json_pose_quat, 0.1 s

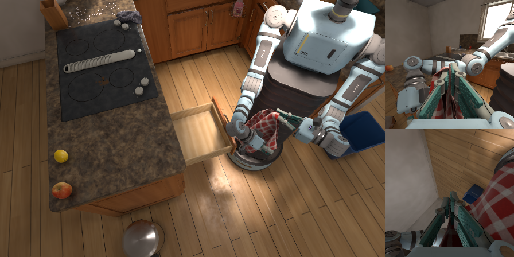R 467 2 1061, -17 77 -61, -53 -59 -61, 2. L 393 -42 1232, -17 -98 -7, -98 17 0, 3. Camera 923 -159 1970, -39 -20 -90, -45 89 0
{"right": {"position": [0.467, 0.002, 1.061], "rotation": [0.396, -0.871, 0.217, 0.194], "gripper": 0.002}, "left": {"position": [0.393, -0.042, 1.232], "rotation": [0.521, 0.470, -0.562, 0.439], "gripper": 0.003}}

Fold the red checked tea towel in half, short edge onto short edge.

{"right": {"position": [0.478, -0.018, 1.078], "rotation": [0.404, -0.866, 0.226, 0.191], "gripper": 0.000}, "left": {"position": [0.392, -0.035, 1.233], "rotation": [0.519, 0.472, -0.560, 0.441], "gripper": 0.000}}
